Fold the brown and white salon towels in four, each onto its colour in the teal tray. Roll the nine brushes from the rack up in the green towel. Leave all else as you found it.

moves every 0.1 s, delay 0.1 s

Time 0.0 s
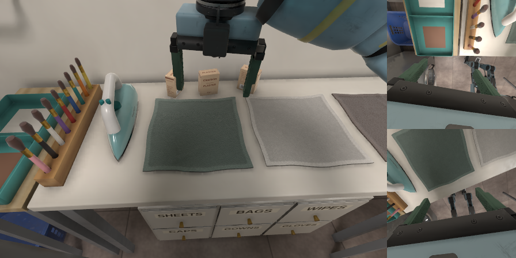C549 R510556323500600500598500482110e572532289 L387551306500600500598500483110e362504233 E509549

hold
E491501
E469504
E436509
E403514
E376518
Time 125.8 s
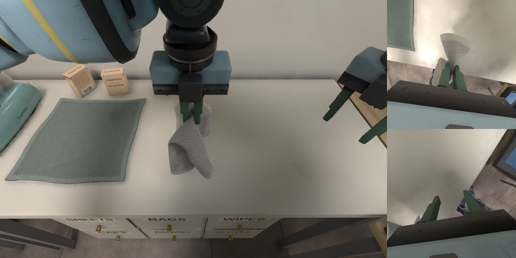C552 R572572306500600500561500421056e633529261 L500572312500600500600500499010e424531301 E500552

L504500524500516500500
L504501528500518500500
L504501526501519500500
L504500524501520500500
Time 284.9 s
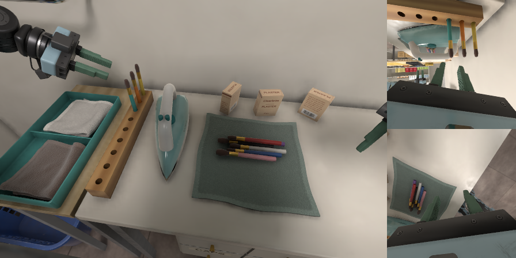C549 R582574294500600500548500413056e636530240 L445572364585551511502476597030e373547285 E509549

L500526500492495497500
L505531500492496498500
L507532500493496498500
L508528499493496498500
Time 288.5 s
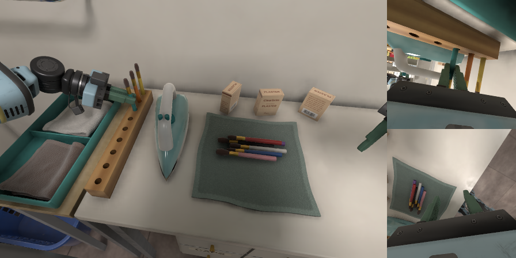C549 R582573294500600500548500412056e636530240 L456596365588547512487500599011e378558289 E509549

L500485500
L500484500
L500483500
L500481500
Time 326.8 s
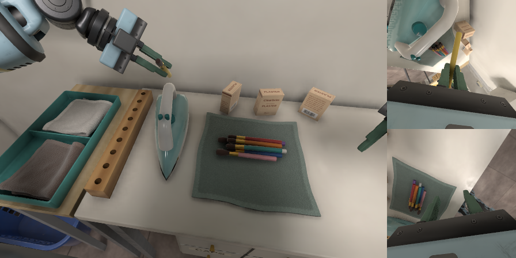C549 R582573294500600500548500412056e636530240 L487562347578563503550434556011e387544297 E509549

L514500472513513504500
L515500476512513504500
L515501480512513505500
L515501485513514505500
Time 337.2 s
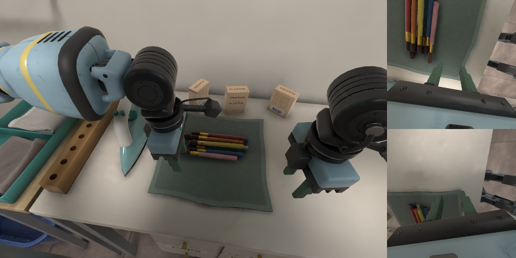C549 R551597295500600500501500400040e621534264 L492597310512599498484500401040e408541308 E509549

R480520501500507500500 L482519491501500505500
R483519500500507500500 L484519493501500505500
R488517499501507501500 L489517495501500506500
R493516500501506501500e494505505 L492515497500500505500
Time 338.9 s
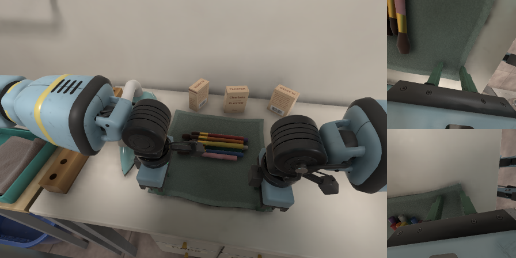C549 R540616295500600501484501401040e612544274 L481616305500600500484500401040e405548307 E509549

R501504501500500500490 L500503501500500500490
R501504502 L500503502
R501504502499500500497 L500503502499500500497
R501504502 L500503502
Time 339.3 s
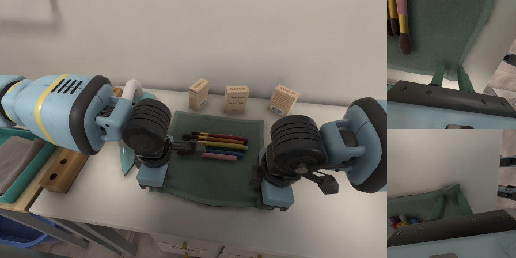C549 R540616295500600501484501401030e612544274 L481616306500600500484500401030e405548307 E509549

R501504502500500500495 L500503502500500500495
R501504503 L500503503
R501504502500500500496 L500503502500500500496
R501504503 L500503503
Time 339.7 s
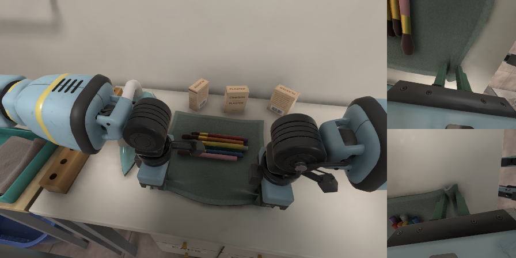C549 R540616296500600501484500401023e612544274 L482616306500600500484500401022e405548307 E509549

R501504503500500500495 L500503502499500501496
L500503502
R501504502499500500496 L499503502500500500495
R501504503 L500503503
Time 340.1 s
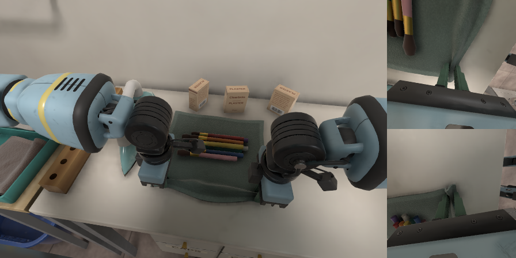C549 R540616297500600501484501401014e612544274 L482616307500600500484500401014e406548307 E509549

R501504502500500499497 L500503502500500500497
R501504502 L500503502
R501504502500500500500 L499504501499500500497
L499504501
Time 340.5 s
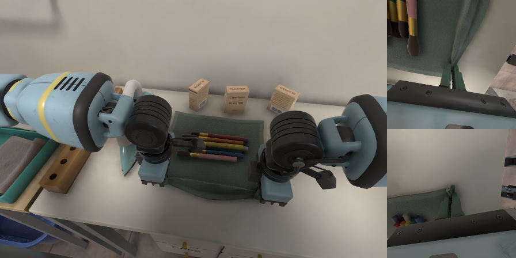C549 R540616298500600501484501401006e612544274 L482616308500600500484501401006e406548307 E509549

hold
hold
hold
hold
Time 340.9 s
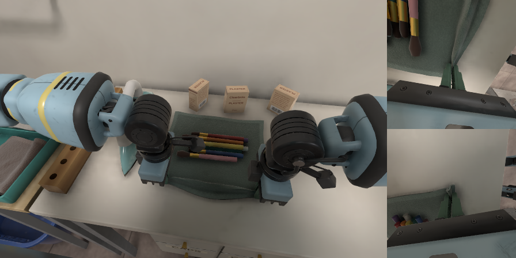C549 R540616298500600501484501401006e612544274 L482616308501600500484500401004e406548307 E509549

hold
hold
hold
hold
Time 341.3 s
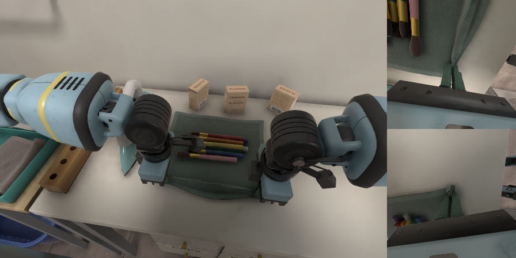C549 R540616298500600501484501401006e612544274 L482616308501600500484500401004e406548307 E509549

hold
hold
hold
hold
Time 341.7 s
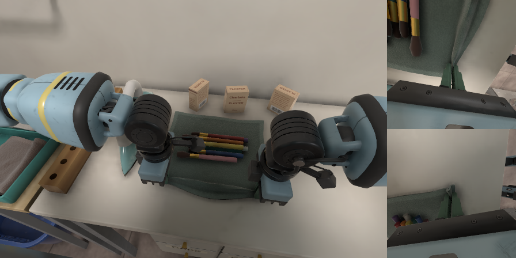C549 R540616298500600501484501401006e612544274 L482616308501600500484500401004e406548307 E509549

hold
hold
hold
hold
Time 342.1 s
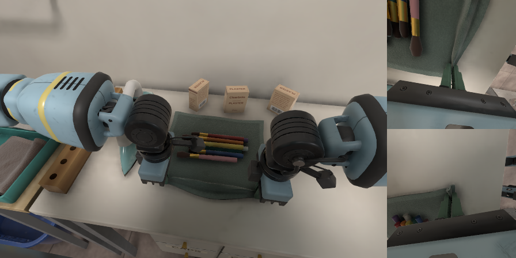C549 R540616298500600501484501401006e612544274 L482616308501600500484500401004e406548307 E509549

hold
hold
hold
hold
hold
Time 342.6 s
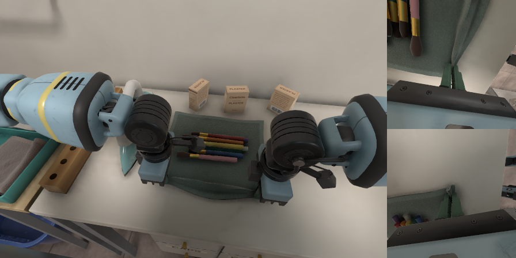C549 R540616298500600501484501401006e612544274 L482616308501600500484500401004e406548307 E509549

hold
hold
hold
hold
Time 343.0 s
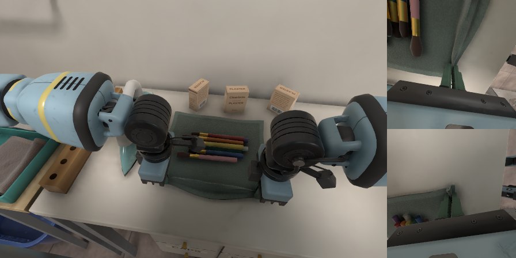C549 R540616298500600501484501401006e612544274 L482616308501600500484500401004e406548307 E509549

hold
hold
hold
hold
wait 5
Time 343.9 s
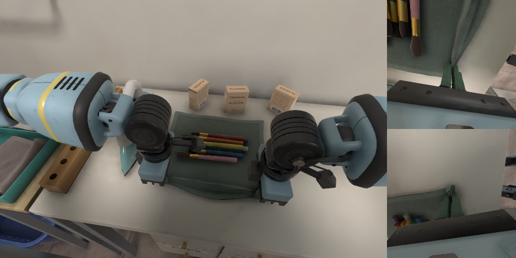C549 R540616298500600501484501401006e612544274 L482616308501600500484500401004e406548307 E509549

hold
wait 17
R501498502 L499498501
R502492503 L499492502
R501488504 L500488503
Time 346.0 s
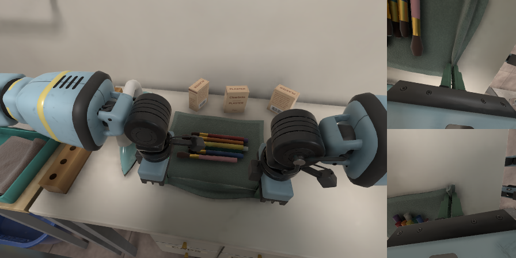C549 R541615298500600500484500401006e612544274 L482615308500600500484500401004e405547307 E509549

R501486505 L500486503
R501487506e499490500 L500487504
R501488506 L501488506
R501488507499500500500 L501487508499500501500
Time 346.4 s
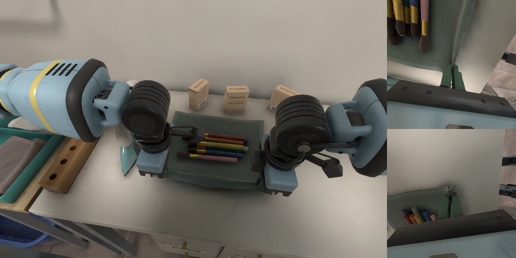C549 R541610300500600501484501401006e612540273 L482610310500600500484500401004e405545307 E509549

R502487508498500500500 L501486509
R502486511498500500500 L502486511498500501500
R502487512498500500500 L502487512497500500500
R502489513497500500500 L502489514
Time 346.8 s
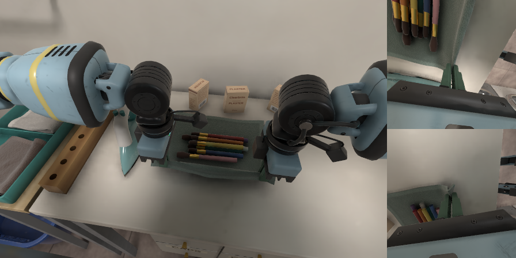C549 R542604304500600498484498401006e611538274 L483604314499600497484497401004e406542307 E509549

R502491514 L502492515498500501500
R503493515497500501500 L502494515497500501500
R503495515496500501500 L502496514496500501500e507496502
R502497515496500500500 L502497515496500501500
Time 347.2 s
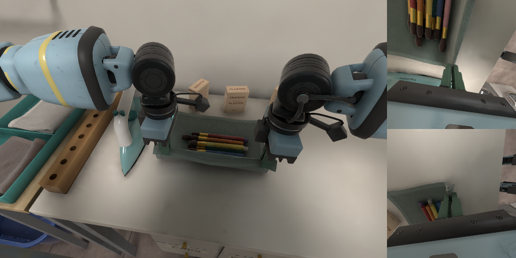C549 R543600311499600493484493402006e610537275 L484600320499600493484493402004e409541308 E509549

R502498516496500500500 L502497516496500501500
R502499515495500501500 L502499515495499500500
R502499515496500501500 L503499515495500500500
R503500514496500500500 L503500514496500501500
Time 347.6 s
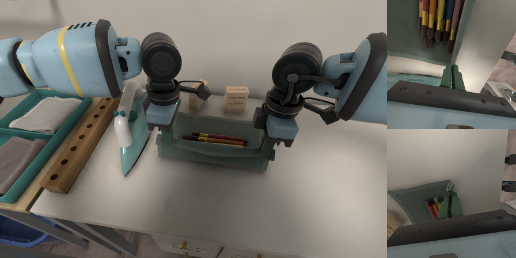C549 R544600317498599487484486402006e606538277 L485600327498599486484486402004e412541309 E509549

R503501513496500500500 L502502513496500501500
R502503513496500501500 L502504512496500501500
R502505513496500501500 L502505512496500501500
R502506512496500500500 L502505511495500501500
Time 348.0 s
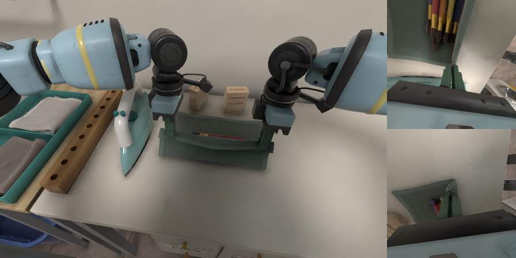C549 R545601323497598481484480403006e602539280 L486601333497598480484480403004e417543311 E509549

R501506511496500500500 L501505510495500501500
R501506509496500501500 L501505510496500500500
R501505508497500501500 L501505509497500500500
R501505507497500500500 L502505508497500501500
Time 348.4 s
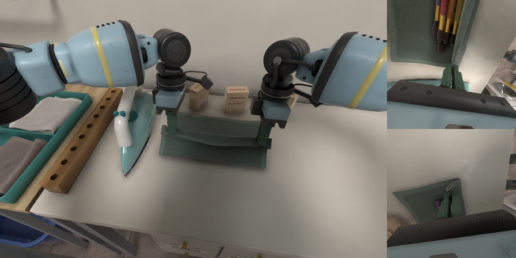C549 R546603328496597475484474405006e598542283 L486603337496596474484474405004e422545312 E509549

R501506507497500500500 L501506507497500501500
R501506507497500500500 L501506506497500501500
R501505506497500501500 L500505506497500500500
L500503503
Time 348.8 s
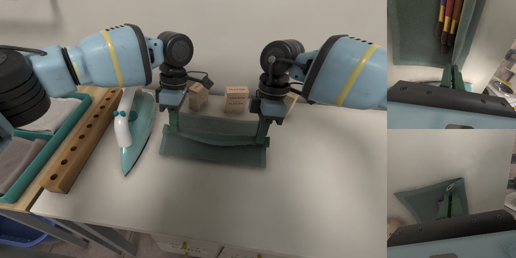C549 R546605331495595470485470406006e594544285 L487605340495595470485469406004e427547312 E509549

R500501501
hold
L500500500
R500500500500500500505 L500500501500500500515
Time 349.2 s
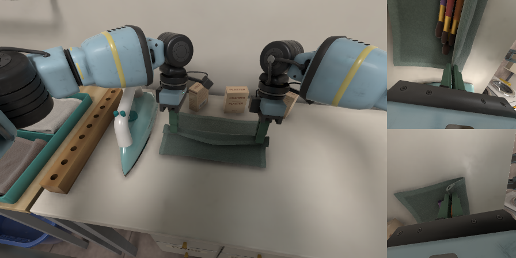C549 R546606331495595469485469406006e593545285 L487606341495595469484469406004e428547312 E509549

L500500501500500501503
R500500501
R501501501 L501501501500500500504
R501501502 L501501502
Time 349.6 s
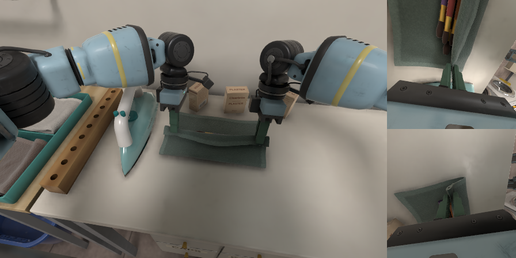C549 R546606332494595469485469406011e593545285 L487606341494595469485469406006e428547312 E509549

R501501503501500499500 L501502503
R500501504502500499500 L500502504502500500500
R500502505502500500500 L500502505
R501503506502500500500 L501501506502500499500e502496500
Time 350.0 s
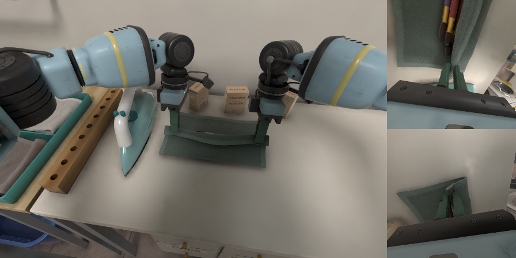C549 R546606333495596471484471406011e592545285 L487606343495595471485470406011e429548312 E509549

R501503507502500500500 L502502507502500499500
R501503507502500499500 L501503508503500500500
R501504507502500499500 L501504507503500500500
R501503507503500500500 L501502507
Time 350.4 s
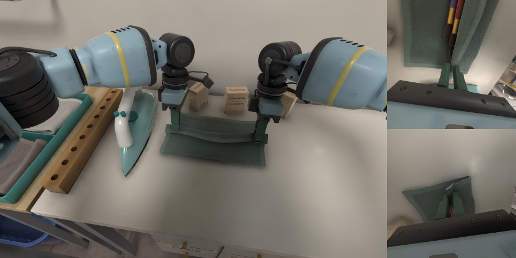C549 R547608336496596474484473405011e591545286 L488608346495596474485473405011e430547312 E509549

R501502507503500500500 L501502507503500499500
R501502507503500499505 L501503507504500499504
R501503507503500499500 L501504507503500500500
R501504507504500500500 L501504506503500500500
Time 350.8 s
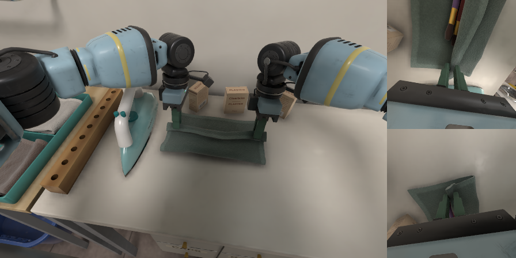C549 R547609339497597478484478404016e590546287 L488609349496598478484478404015e431548312 E509549

R502504506504500500497 L501503506504500500500
R501503505503500499500 L500502505504500499500
R500502504503500499500 L500502504503500499500
R500500503504500500509 L500501503503500499506
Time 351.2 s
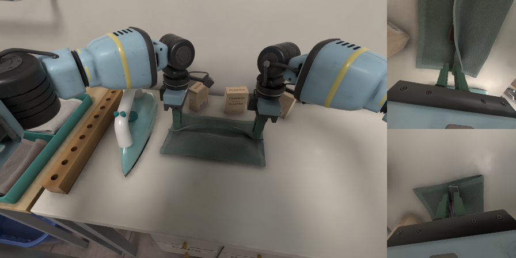C549 R548611342497599483484483403013e590546286 L489610351497599483484483403015e431548312 E509549

R501493502505500500500 L501494502505500499500
R501486500506500499515 L501486501506500499511
R500481499507500499500 L500480500506500499500
R500479498506500499510 L499478499506500499510
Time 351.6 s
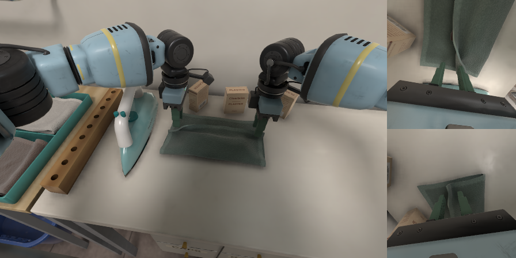C549 R548607342498600491484491402030e593544285 L489607352498600490484490402030e428546312 E509549

R502480496504500499500 L500479496505500500500e491485499
R504482493502500499510e510486494 L500483493503500500510e492487499
R506485489501500500500 L500485490e492490498
R508485487502500500510 L500485488501500500510
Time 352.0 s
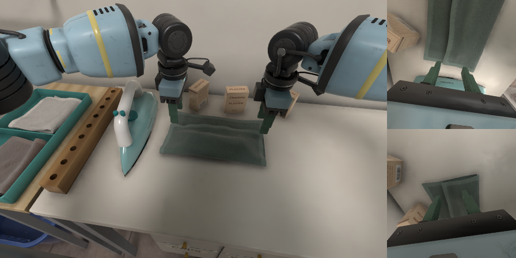C549 R549598339500600497484497401050e597537283 L489598349499600497484497401050e424540312 E509549

R511487483 L501487485501500500500
R514488480501500500510 L501489482501500500510
R517488478501500500500 L501489480502500499500
R517490477501500500500 L500490479
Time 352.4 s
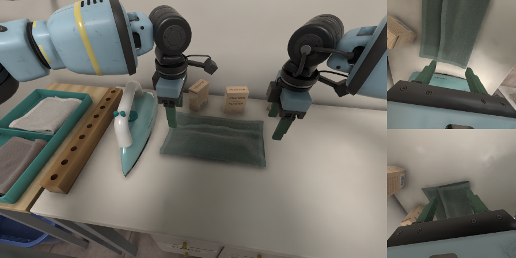C549 R554593332500600499484499401070e606534277 L489593343499600499484499401070e420537311 E509549

R510494485 L500494486
hold
R500501500
hold
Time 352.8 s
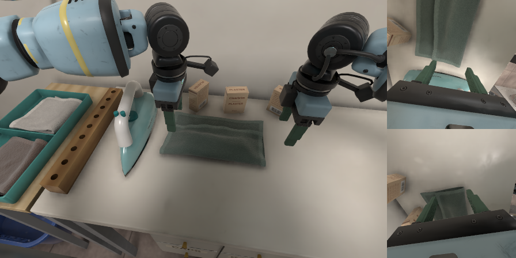C549 R558591327500600500484500401070e612532272 L489590338500600500484500401070e417536310 E509549

hold
hold
R506500501502494503505 L509501498501500500505
R511501501503488505510 L518503496501500500510
